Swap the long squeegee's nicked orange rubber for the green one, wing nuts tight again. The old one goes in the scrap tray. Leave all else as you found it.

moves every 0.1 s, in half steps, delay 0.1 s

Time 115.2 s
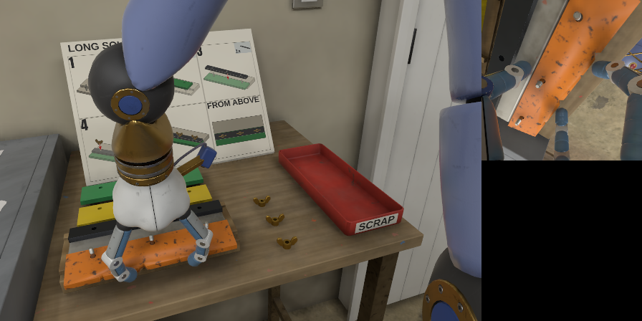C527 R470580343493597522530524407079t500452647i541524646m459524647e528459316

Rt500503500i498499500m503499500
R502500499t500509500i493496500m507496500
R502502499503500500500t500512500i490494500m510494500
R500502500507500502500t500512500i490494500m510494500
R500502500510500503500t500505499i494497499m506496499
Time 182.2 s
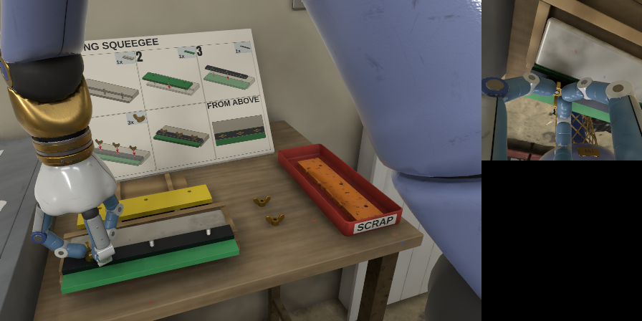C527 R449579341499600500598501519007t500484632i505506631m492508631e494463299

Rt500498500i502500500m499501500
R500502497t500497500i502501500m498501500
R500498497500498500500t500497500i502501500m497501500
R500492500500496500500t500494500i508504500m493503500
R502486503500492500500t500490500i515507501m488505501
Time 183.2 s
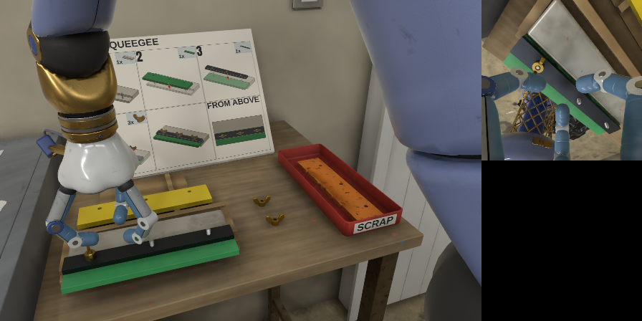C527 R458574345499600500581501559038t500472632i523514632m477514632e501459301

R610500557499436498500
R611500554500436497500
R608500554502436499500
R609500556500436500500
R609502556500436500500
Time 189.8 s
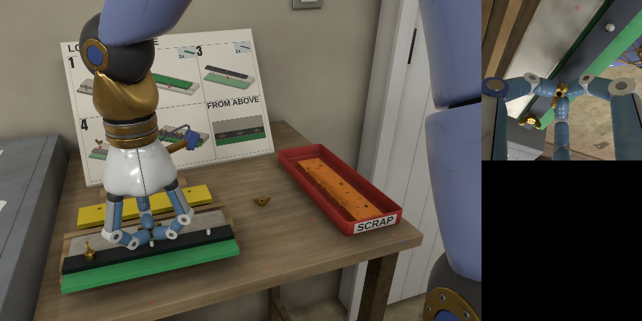C527 R467577345500600500537500407009t500485632i510504632m491505630e524462320

R500512500i493494495m506491493
R500510500
hold
R500498500
hold
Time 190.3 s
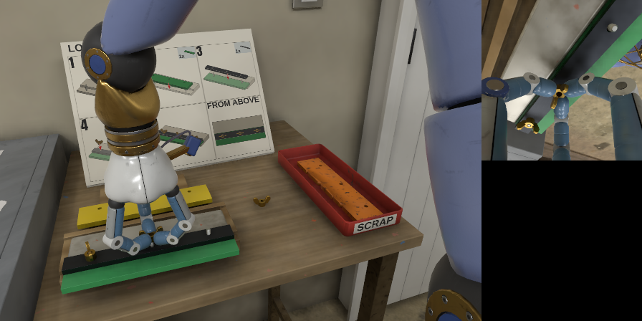C527 R467578345499600500537500407008t500484631i510504631m491504629e524463321

hold
hold
Rt500509494i495493495m506494494
hold
R501496502t500506496i498495497m503496497
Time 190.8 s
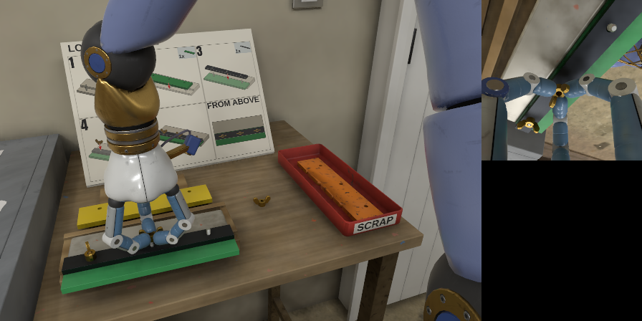C527 R467578345500600500537500407008t500484632i510505632m491503630e524462321

R501490502
R501488502
Rt500508495
hold
hold
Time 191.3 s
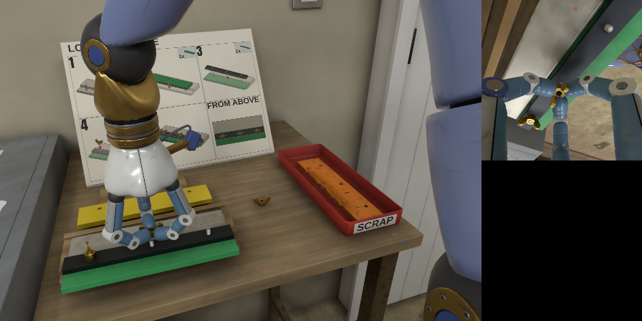C527 R467576345500600500537500407009t500484632i510505632m491503630e524462320

R499500498
R499502498
R499506498
R499510498
R499512498
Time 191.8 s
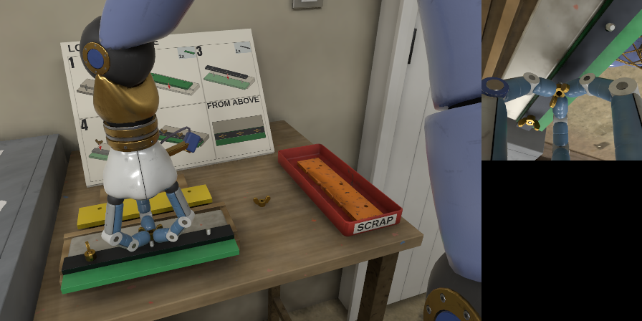C527 R467577345500600500537500407009t500484632i510505632m491503630e524462320

R500512500
Rt500508495i497494497m503496498
R500500500t500509494i495493497m504495498
Ri495493496m504495497
hold
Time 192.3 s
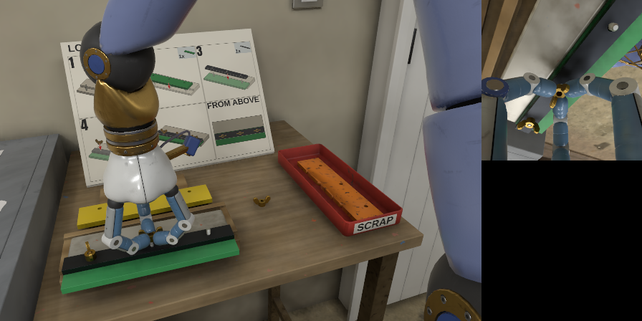C527 R467578345500600500537500407009t500484631i511505631m491503630e524463321

hold
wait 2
R500492500i494492495m505495496
R500486500t500510494
R500488500t500508495i496493496m504496497
Rt500507496i497495498m502497499
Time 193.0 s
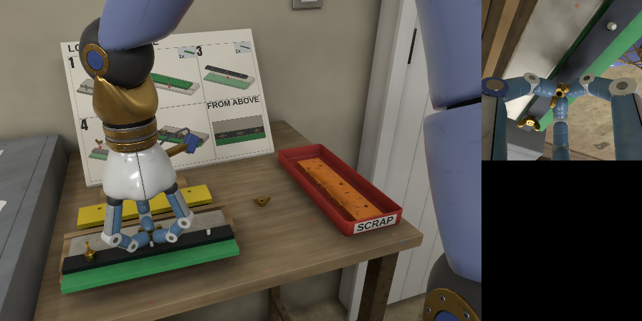C527 R467577345500600500537500407008t500485631i511505631m491503630e524462320

hold
Rt500508495
Rm502496498
R502502499
R502504499
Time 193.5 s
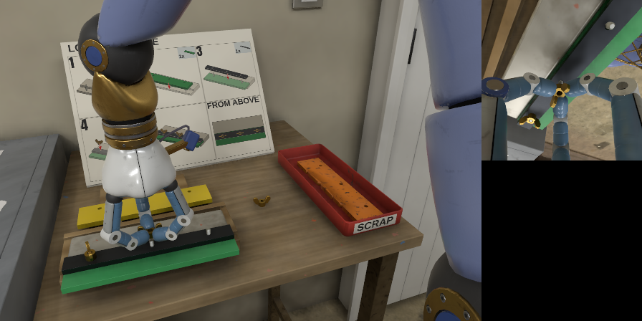C527 R467577345500600500537500407009t500484632i511505632m491503630e524462320

R502506499
R500508500
R500510500
R500510500
Ri496494496
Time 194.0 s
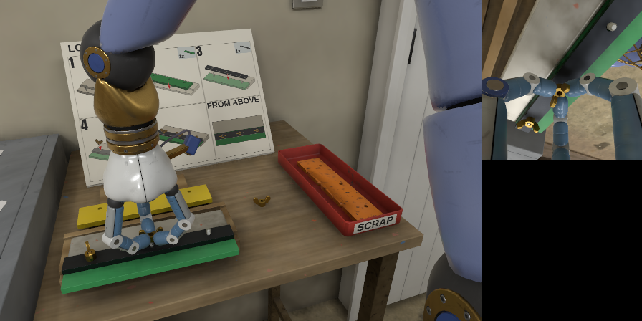C527 R467578345500600500537500407009t500485631i511505632m491503630e524462321

R500500500t500509494i495493495m503496497
Ri494492495m504495497
hold
hold
hold
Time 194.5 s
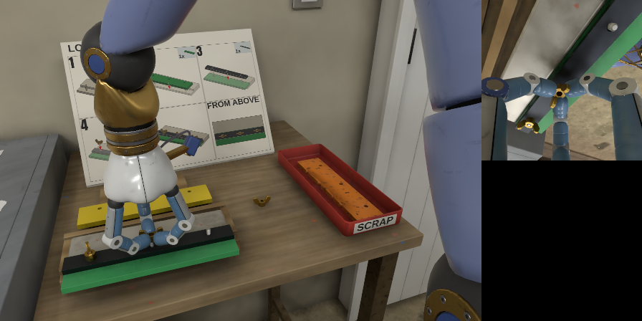C527 R467578345500600500537500407008t500485631i511505632m491503630e524463321

hold
R502492499t500508495i496493496m503496498
R502486499t500507496i497494497m502497499
R500488500500500497500
hold
hold
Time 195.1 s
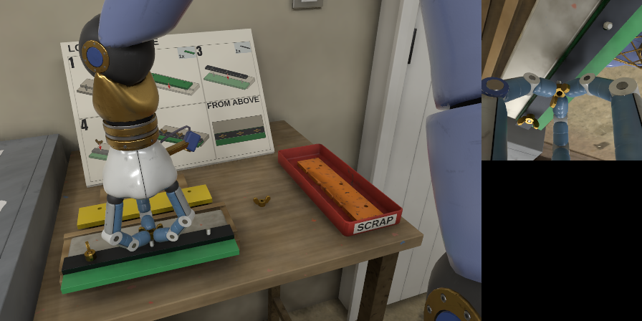C527 R467576344500600500537500407009t500485631i511505632m491503630e524462320

hold
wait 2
R500502500
R500506500
R500510500
R500512500
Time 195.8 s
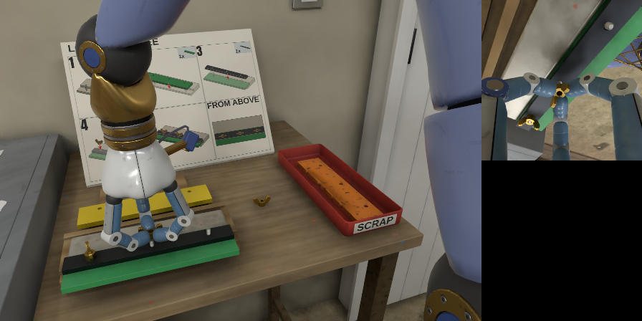C527 R467577345501600500537500407009t500484631i511505632m491503631e523462320

R500508500
R500504500
Rt500509494i495493495m503496497
Ri494493495m504495497
Rt500510493i493492493m505494495
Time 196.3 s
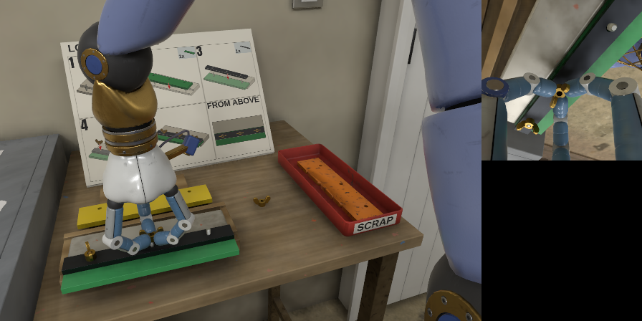C527 R467578345501600500537500407009t500485631i511505632m491503630e523463321

R500502500501524502500t500509494i493492494m505494496
R500502500501568502500
R499502498500602500500
R497502500500616500500
R497502500500618500500
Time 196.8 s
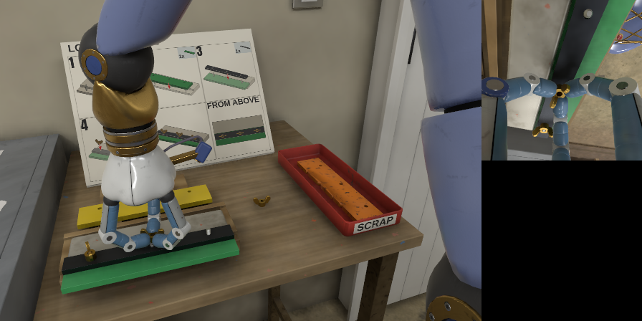C527 R467579345501600501497501400008t500485631i511504631m491503630e521461318

R498502501500618500500
R498502501500616500500
R497502502500618500500
R498502504500616500500
R500502503500616500500
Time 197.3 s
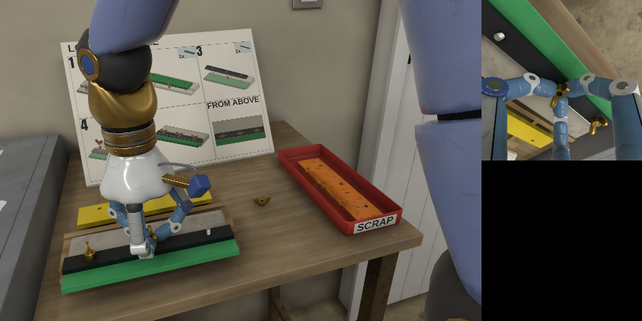C527 R466579345501600500412501453008t500485631i511504631m491503630e515460312

R500502503500618500500
R501502504500620500500
R501502504500618500500
R501502502500616500500i494491494m504495496
R503502500500616500500
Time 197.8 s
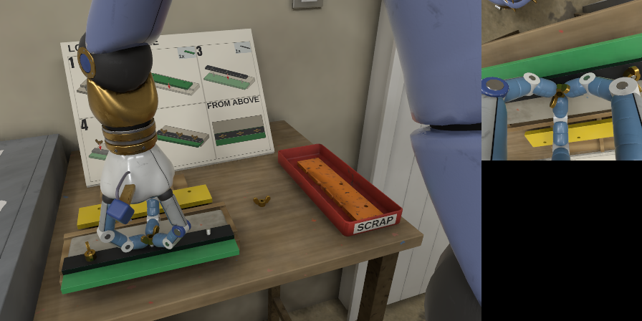C527 R466579346500600500415501553008t500485631i511504631m491503630e510459308

R503504500500618500500
R503504500500616500500
R503504500502616499500
R503504500502618499500
R502502499500618500500
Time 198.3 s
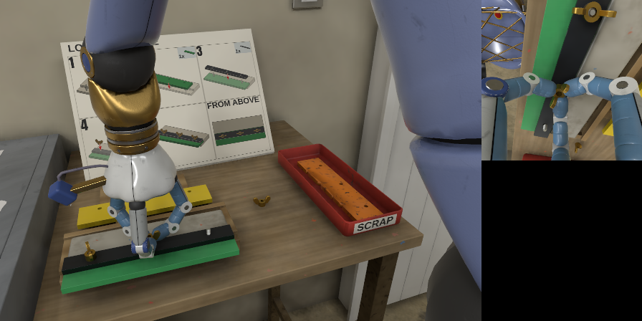C527 R467579346500600500513500599008t500484631i511504631m492503629e505459303

R503502498500618500500
R502502499500618500500
R502502499500616500500
R502502499502618499500
R500502497502596499500t500505498i496496498m502497499
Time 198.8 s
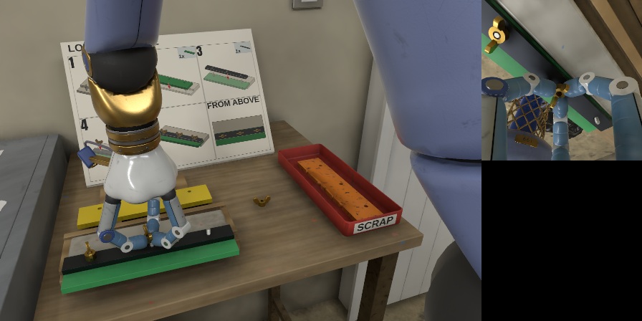C527 R468579346500600500588500547008t500484631i511504631m492503629e501459299

R500502497500560500500t500500501i499500500m501500500
R500502497500528500500t500499500i501500500m499500500
Rt500498499i501500499m498501500
R500504500500476500500t500498499i502501499m497501500
R500502503500430500500t500498499i503501500m497502500
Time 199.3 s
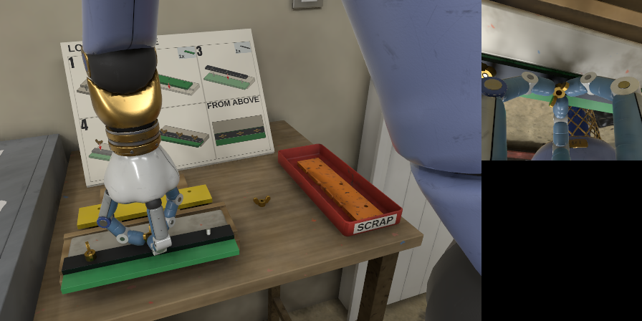C527 R468579345500600500600500500011t500482632i512505632m491503629e499459297

R500500503500398500500t500491502i510506501m489507502
R498500501500386500500t500489501i512508501m488508502
R498500501500384500500t500493501i509507501m489507503
R497500502500384500500t500498500i504504501m494505502
R500500503498382501500
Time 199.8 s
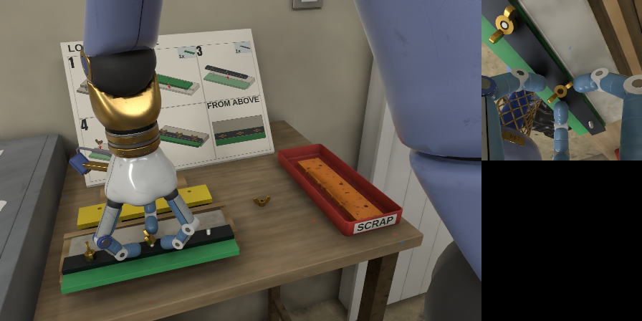C527 R468579346500600500558500582037t500472632i523512632m479512632e503459301

R500500500498384501500
R500500500500384500500
R499500498500384500500m499500500
R498500501499384498500
R498500501499384498500
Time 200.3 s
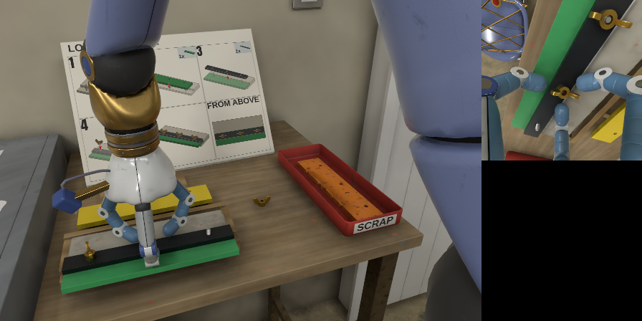C527 R467579346500600500467500594038t500473632i524513633m477513633e507459305

R500500500500384500500
R500500500500384500500
R500500500500384500500
R499500498500384500500
R499498498500384500500
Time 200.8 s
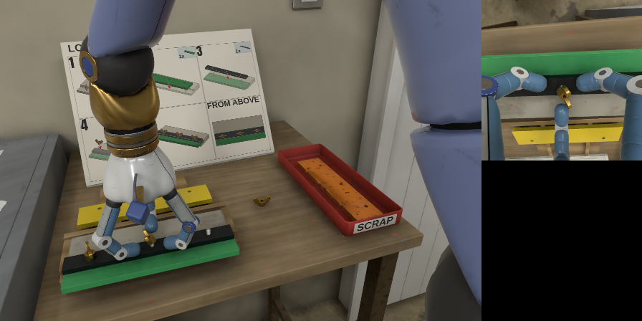C527 R467579346500600500402500518039t500473632i524513633m476513633e511459310

R499498498499384498500
R500500500499384498500
R500500500500384500500
R500500500498386501500e528508527
R500500497500384500500
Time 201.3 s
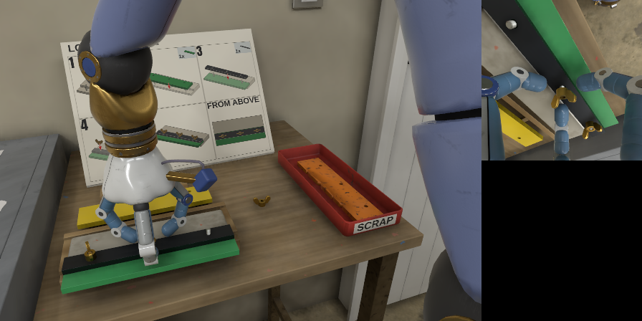C527 R466579346500600501444501417039t500473632i524513633m476513633e518461316

R502500499500384500500
R500498497500384500500
R499500498500384500500
R500500500500384500500
R502500499500406500500t500506500i495497500m505497500
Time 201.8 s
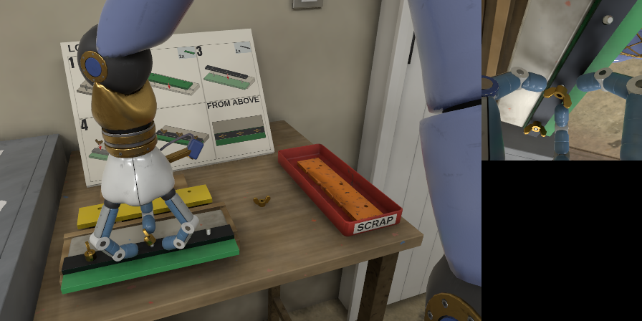C527 R466579345500600501535501406039t500473632i524513633m476513633e523463321

R502500499500444500500t500511500i490495500m510495500
R502500499500474500500t500512500i489494500m510494500
Rt500510500i490495500m510494500
R500500500t500496500i495497500m505497500
Rt500498499i498499499m501499499
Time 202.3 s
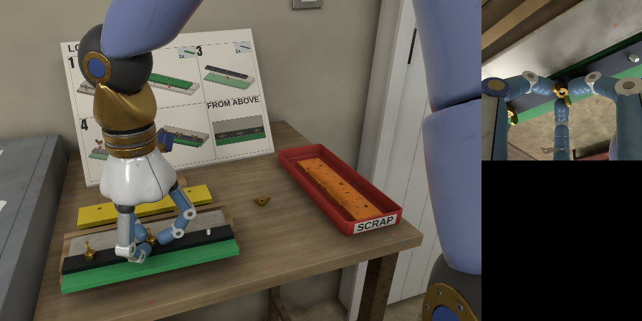C527 R467579345500600501575500434016t500484633i514508633m486508633e526465324

Rt500501498i495497496m504498497
R500500500500526500500t500505497i493496494m506497495
R498500501500570500500t500503498i496497496m504498497
R498500501500604500500t500503498i495497497
R497498502500614500500t500503498i495497496m503499497
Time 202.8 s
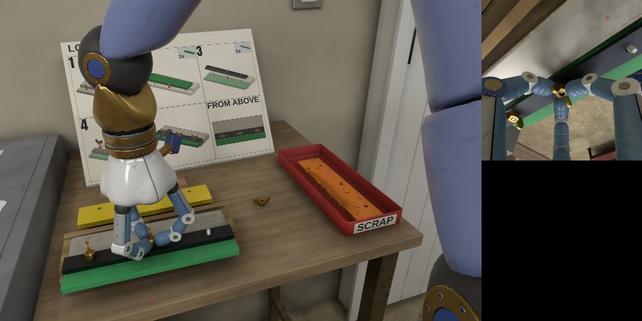C527 R467579345500600501550500413012t500483632i512507632m490505631e523463322

R498498501500616500500t500504498i494496496m504498497
R500498503500616500500i493496495m505498497
R500498503500616500500t500504498i492495495m505497497
R502498503500618500500i492495494m506497496
R502498503500616500500
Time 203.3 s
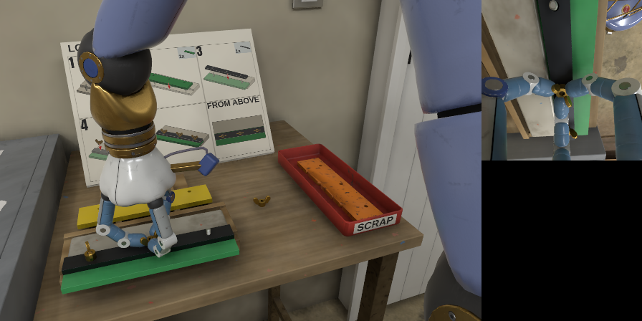C527 R466579345500600500458500409011t500484631i512507632m490505630e518461317

R502498503500616500500m505498496
R504498505500616500500
R502498503500614500500
R502498503500616500500
R502498503500616500500t500503498
